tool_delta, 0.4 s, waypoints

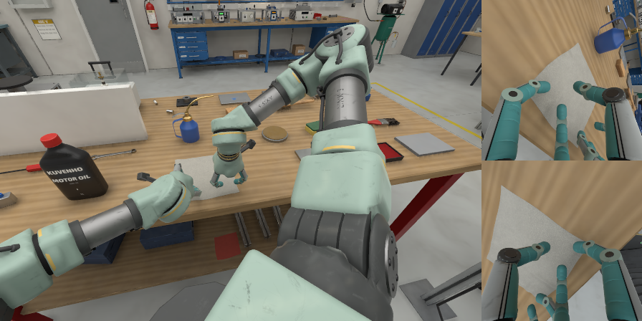R -42 489 479, -6 95 31, 19 31 -93, 43, tips 0 -29 146, 25 14 147, -26 15 146. L -184 480 443, -15 64 75, -13 -77 63, 42, tips 0 29 146, 25 -15 146, -25 -15 146. Camera 534, 0 65 76, 100 0 0

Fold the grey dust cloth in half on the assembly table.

R498501506500501500501t500500500i500500500m500500500 L500494505500501499501t500500500i500500500m500500500
